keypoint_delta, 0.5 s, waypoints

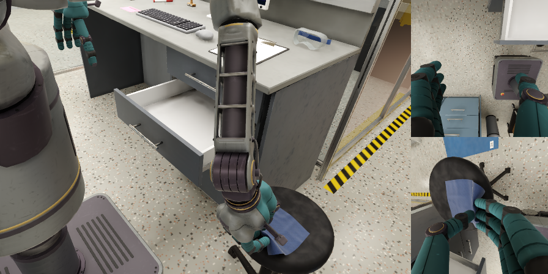R 188 702 492, 32 91 25, -73 41 -55, 0, tips 0 -27 230, 37 0 233, 0 1 233, -37 2 233. L -506 445 1163, 0 100 0, 67 0 -74, 202, tips 0 120 232, 37 -117 234, 0 -117 234, -37 -117 234. Camera 1324, 3 60 80, 100 -6 0

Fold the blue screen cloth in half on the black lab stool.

R569454553455522466460511470t500502499i500500500m500499499r500500500 L500499499500501502500499502t500500500
